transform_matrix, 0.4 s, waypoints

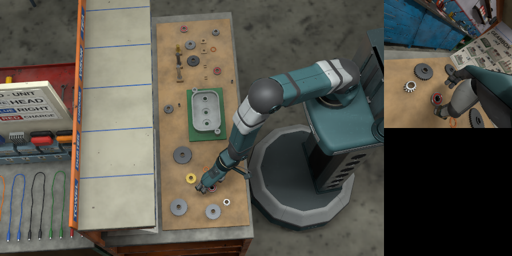R 514 161 61, 0 0 -100, 95 31 0, 57, tips 15 11 124, 24 83 125, 7 83 125. Camera 603 628 1827, -3 -37 -93, -98 19 -4
matrix: -0.310 0.951 0.003 0.514 0.951 0.310 -0.002 0.161 -0.003 0.002 -1.000 0.061; gripper: 0.057; thumb: 0.015 0.011 0.124; index: 0.024 0.083 0.125; middle: 0.007 0.083 0.125

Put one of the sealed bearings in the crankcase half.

matrix: -0.309 0.951 0.003 0.514 0.951 0.309 -0.003 0.162 -0.004 0.002 -1.000 0.022; gripper: 0.058; thumb: 0.015 0.010 0.124; middle: 0.006 0.084 0.125
